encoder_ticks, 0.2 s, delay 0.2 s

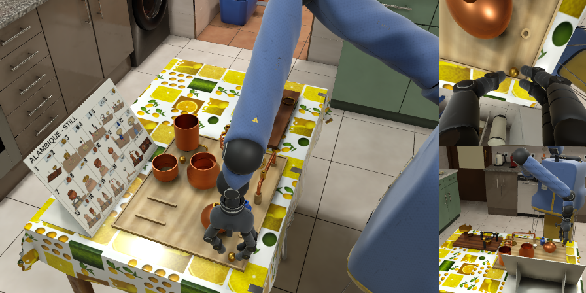R joints 118 -17 -114 114 -51 12 3, 426 289 55, 0 0 -100, -80 -59 0, 28, tips 0 -26 177, 15 24 178, -15 24 178. Torso joints 581. Base. Camera -27 792 1046, 52 -53 -67, -71 -71 0
3388,1856,756,3344,1469,2189,2082,28,0,-26,177,15,24,178,-15,24,178,581,0,0,2048

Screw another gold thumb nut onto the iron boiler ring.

3378,1848,741,3338,1478,2179,2040,27,0,-26,177,15,25,178,-15,24,178,581,0,0,2048
